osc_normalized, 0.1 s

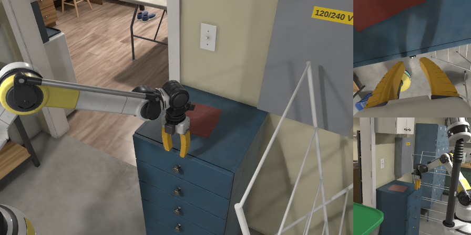R 696 147 142, 0 0 -100, 69 -72 0, 44. Camera 496 -632 982, 19 74 -64, 97 -26 -1

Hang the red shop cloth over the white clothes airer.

[0.024, 0.045, 0.040, 0.000, 0.000, -0.096, 0.21]
